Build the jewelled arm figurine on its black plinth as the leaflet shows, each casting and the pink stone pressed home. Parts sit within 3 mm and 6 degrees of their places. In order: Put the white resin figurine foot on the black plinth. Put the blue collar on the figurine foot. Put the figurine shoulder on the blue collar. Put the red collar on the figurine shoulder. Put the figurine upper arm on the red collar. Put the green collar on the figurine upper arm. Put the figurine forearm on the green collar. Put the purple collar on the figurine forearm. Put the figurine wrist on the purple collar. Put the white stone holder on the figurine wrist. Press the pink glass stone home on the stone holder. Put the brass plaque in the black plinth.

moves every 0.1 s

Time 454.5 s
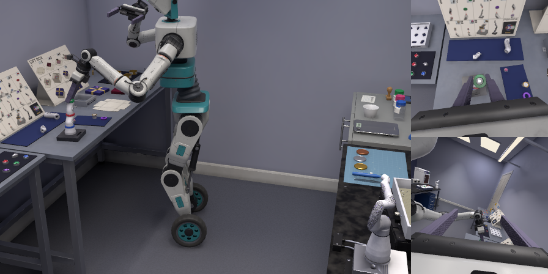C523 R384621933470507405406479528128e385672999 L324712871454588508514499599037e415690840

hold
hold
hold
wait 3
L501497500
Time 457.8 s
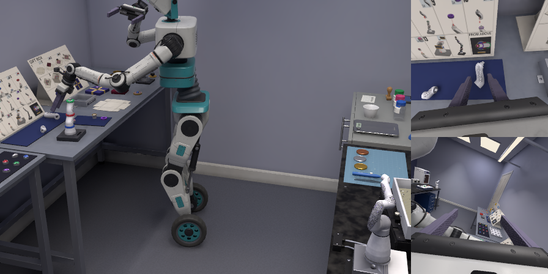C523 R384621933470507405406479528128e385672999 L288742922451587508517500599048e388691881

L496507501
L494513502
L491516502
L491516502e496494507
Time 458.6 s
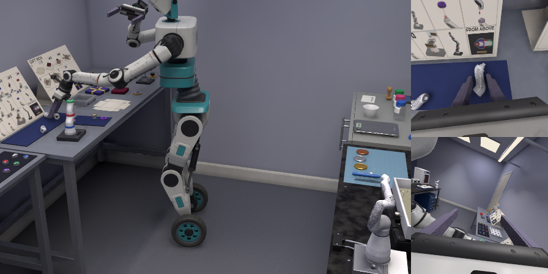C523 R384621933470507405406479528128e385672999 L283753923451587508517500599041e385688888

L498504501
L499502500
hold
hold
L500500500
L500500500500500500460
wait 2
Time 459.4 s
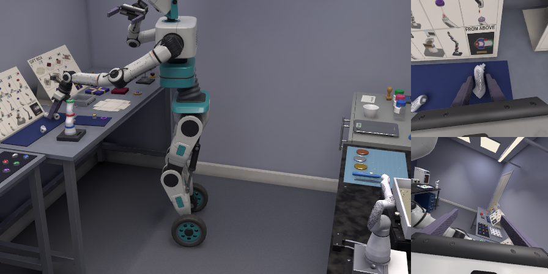C523 R384621933470507405406479528128e385672999 L282754923451587508517500599041e384688889

hold
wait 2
L500500500500500500500
hold
hold
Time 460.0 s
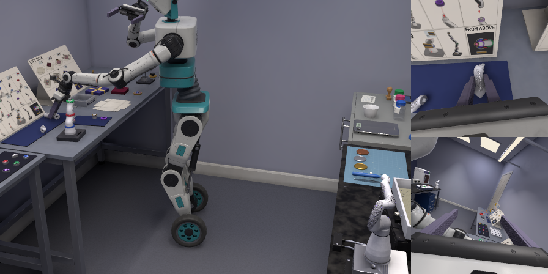C523 R384621933470507405406479528128e385672999 L282754923451587508517500599026e384688889

L500496500
L501491501
L504484504502502501500
L508480509504503502500
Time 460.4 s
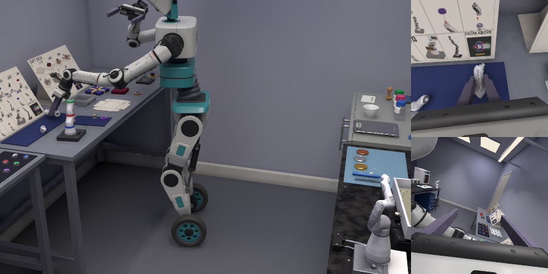C523 R384621933470507405406479528128e385672999 L283749924450586511519499598026e385688887

L513478514506505504500
L516477519509506506500
L517479520512507507500
L516481520514507508500
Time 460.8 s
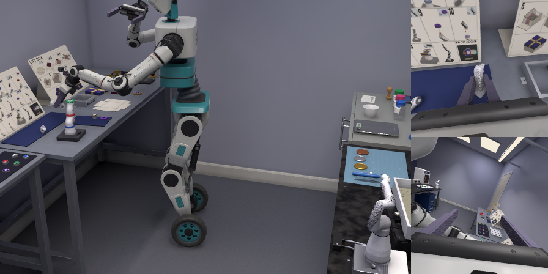C523 R384621933470507405406479528128e385672999 L290739932443578528528487595026e391694876

L515482517515507509500
L514481515515506510500
L512480511515504510500
L511479508515502511500
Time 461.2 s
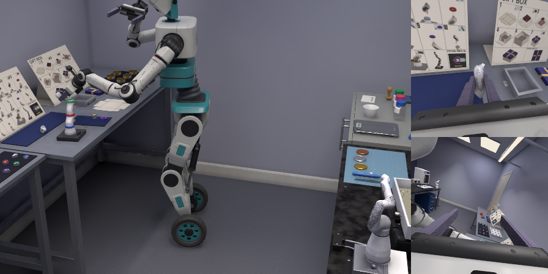C523 R384621933470507405406479528128e385672999 L296731938436560547538472588026e400701867

L511479505515501511500
L510478502515500511500
L509477496515499512500
L509477492515497512500
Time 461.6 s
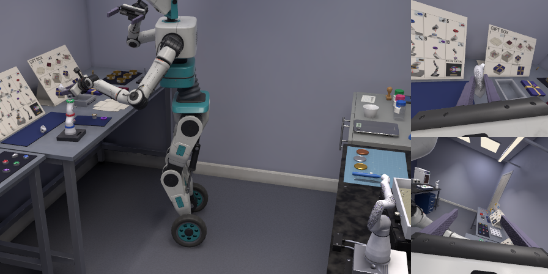C523 R384621933470507405406479528128e385672999 L300721938426536558544460581026e412707861

L509478488514496512500
L509478484513494511500
L509478480513493511500
L509479476514492511500
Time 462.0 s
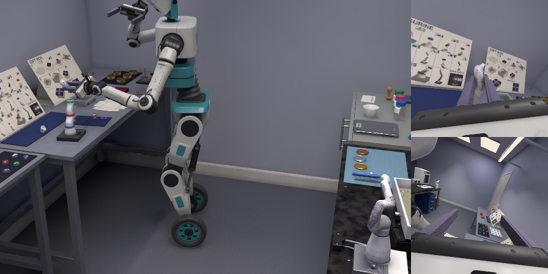C523 R384621933470507405406479528128e385672999 L304711930417511555544452576026e424712858

L510480472513491511500
L510481470512490510500
L510483468512489509500
L510485465512488509500
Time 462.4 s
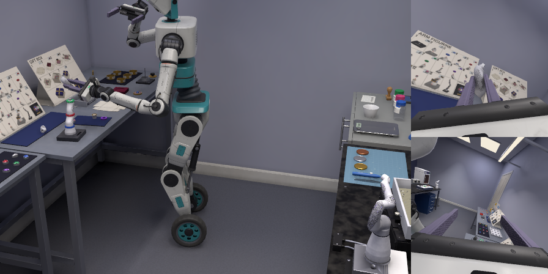C523 R384621933470507405406479528128e385672999 L309703917410489542540444573026e438717860

L510486464511487509500
L510488463511486508500
L510489460511486506500
L510491458510485505500
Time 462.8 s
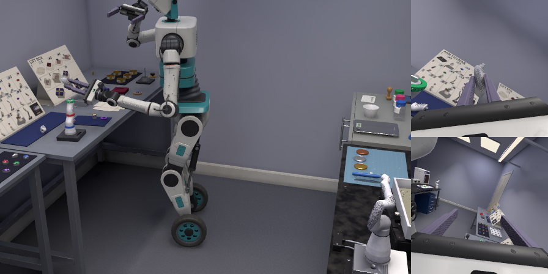C523 R384621933470507405406479528128e385672999 L314698899405474519532436570026e450723868

L511491456510484505500
L511492455509484504500
L511492454509484503500
L511493454509484502500
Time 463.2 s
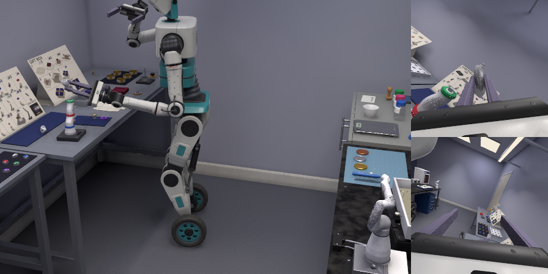C523 R384621933470507405406479528128e385672999 L319694879406468493519428567026e457726882

L509497458508485502500
L508501465507487501500
L505505475505490500500e498501526
L503507485503494500500e499500514
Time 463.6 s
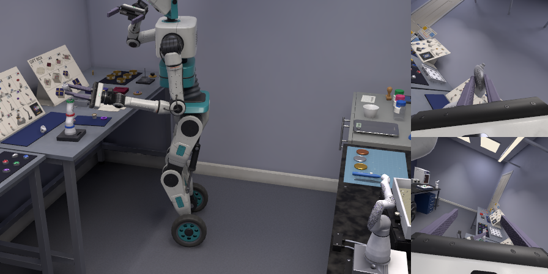C523 R384621933470507405406479528128e385672999 L322695866409469474508423563026e458727895

L502507493e500500503
L500507498
hold
L500501501
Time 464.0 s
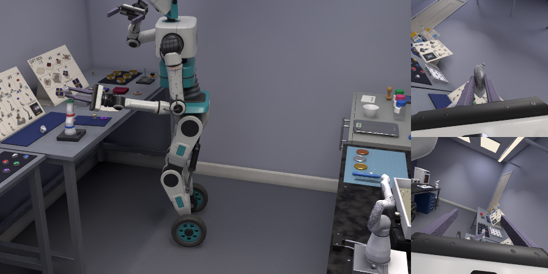C523 R384621933470507405406479528128e385672999 L323698865409469473508422563026e458727895

hold
hold
hold
L500501501499500500500
L500504501498500500500
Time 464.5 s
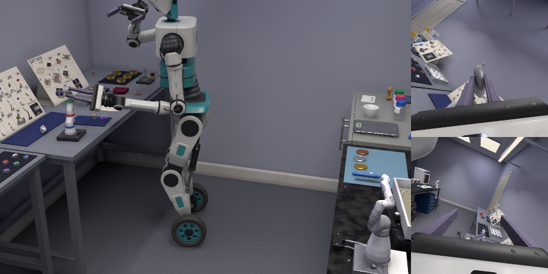C523 R384621933470507405406479528128e385672999 L323698865409469473508423563026e458727895

L500507501
L500509500499500500500
L500509500
L500507501
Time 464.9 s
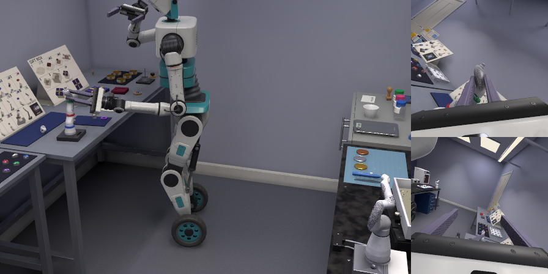C523 R384621933470507405406479528128e385672999 L323702865409468473508424564026e459727891

hold
hold
hold
L500506500499500499500
L500510500499500498500
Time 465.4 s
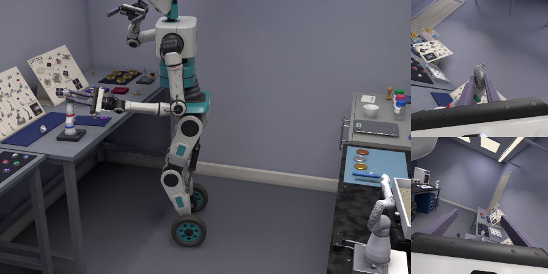C523 R384621933470507405406479528128e385672999 L323702865409467473508424565026e459727891

L499514500499500497500
L499517500
L499517500499500496500
L499517501
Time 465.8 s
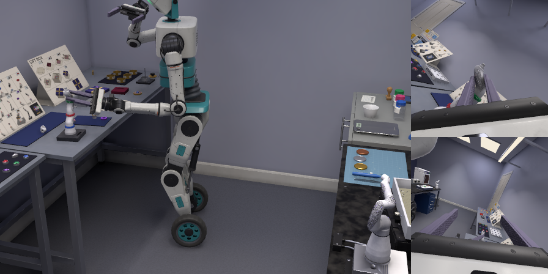C523 R384621933470507405406478528128e385672999 L323702865409467473508424565026e459727890

hold
hold
L499509500500500498500
L499502500500500499500
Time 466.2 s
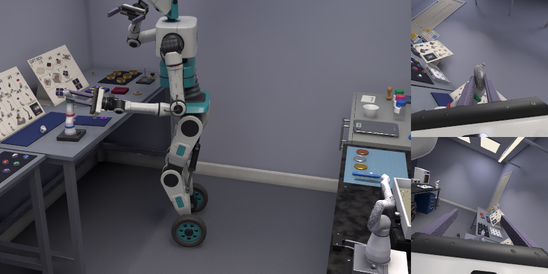C523 R384621933470507405406479528128e385672999 L323702865409468473508424565026e459727890

L500499501
L500496501
hold
L500496500500500500500
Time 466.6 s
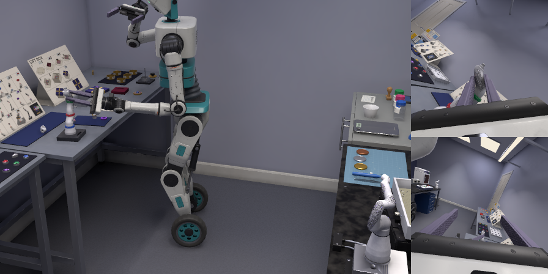C523 R383621932470507405406479528128e385672999 L323702865409468473507424565026e459727892

hold
hold
L501498501500501501510
L501499501
hold
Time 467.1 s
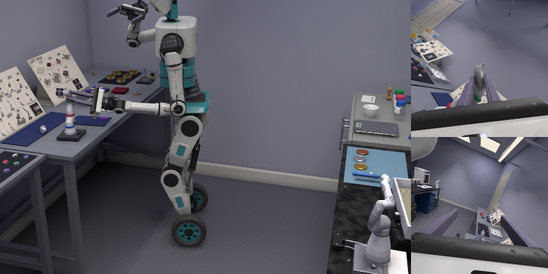C523 R383621932470507405406479528128e385672999 L323702865409468473508424564026e459727891

L500500500500500500500
hold
hold
hold
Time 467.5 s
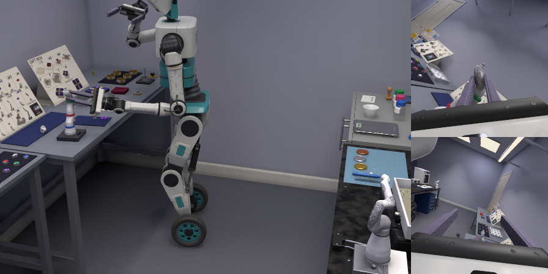C523 R384621933470507405406479528128e385672999 L323702865409468473508424564026e459727891

hold
L499501501
hold
L500501500
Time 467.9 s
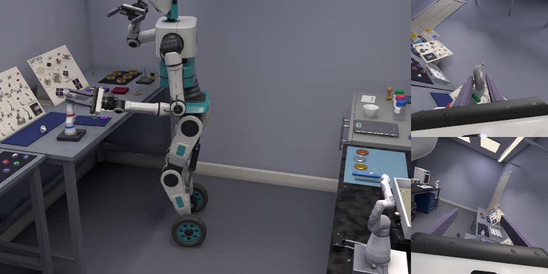C523 R384621933470507405406479528128e385672999 L323702865409468473508424564036e459727891

hold
hold
L503501501500500500513
L507503502
L512504503
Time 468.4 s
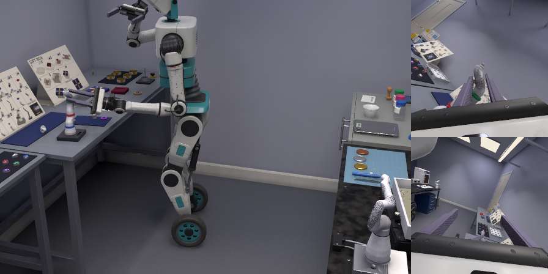C523 R384621933470507405406479528128e385672999 L324702866409468473508424564040e460727891

L517506504499501499500
L520507505498503497500e524495495
L521507505496505495500
L519506504494507493500
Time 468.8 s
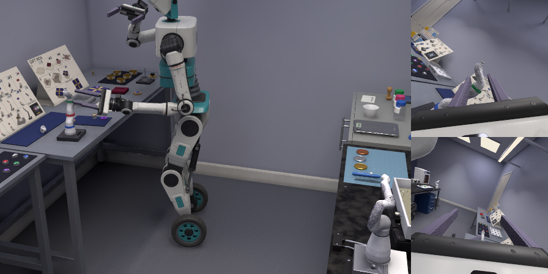C523 R384621933470507405406479528128e385672999 L333705868407471478507426566049e470725888

L516506504493509491500
L512506505492510489500
L509507505492511488500
L506508506492511487500
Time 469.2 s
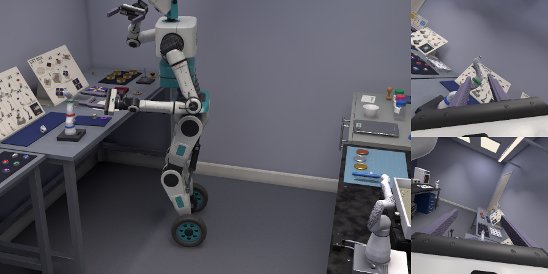C523 R384621933470507405406479528128e385672999 L338708870401485495506433574049e480720876

L503509506492510487500
L502511506493510486500
L501513505493509486500
L500514503493509485500e494491475
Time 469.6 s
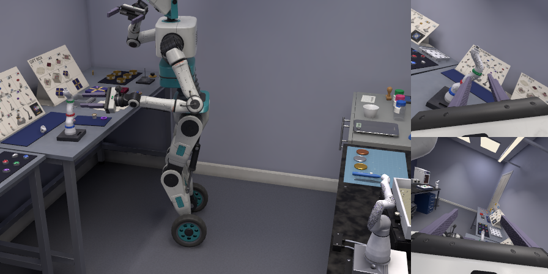C523 R384621933470507405406479528128e385672999 L339713872401507510504440580049e481716867

L500514502493508485500e491490473
L501515500492507485500e489490474
L502517497492507484500e487490475
L502517494492506484500e484489474
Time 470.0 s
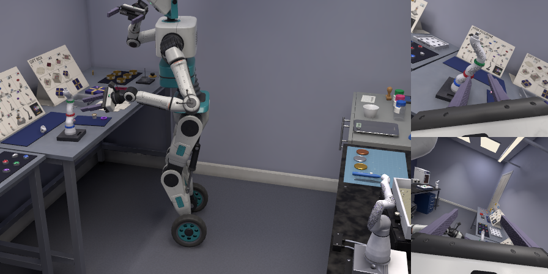C523 R384621933470507405406479528128e385672999 L340720872407531519501449586049e477711855

L502518492491505484500
L503518489491504484500
L504518488491504484500
L504518487490504485500
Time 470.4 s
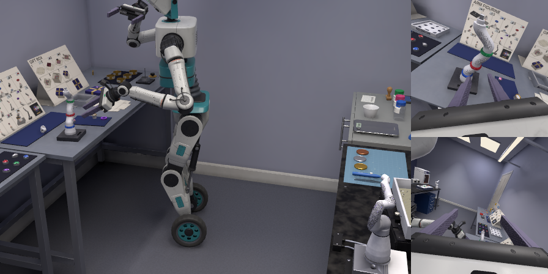C523 R384621933470507405406479528128e385672999 L341727868419555519496461592049e469706844

L504517486490503485500
L504517486490502485500
L504516486489502485500
L504516488488502485500
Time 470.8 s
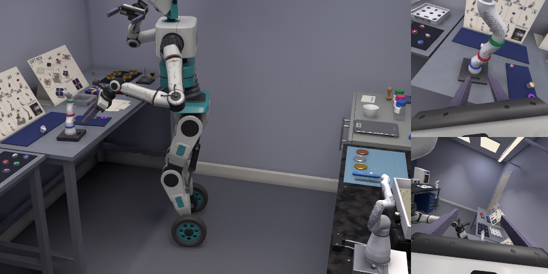C523 R384621933470507405406479528128e385672999 L343735862434574512492478597049e459699836

L504515490488502486500
L505513493489502488500
L505510495490501490500
L503507498493501493500
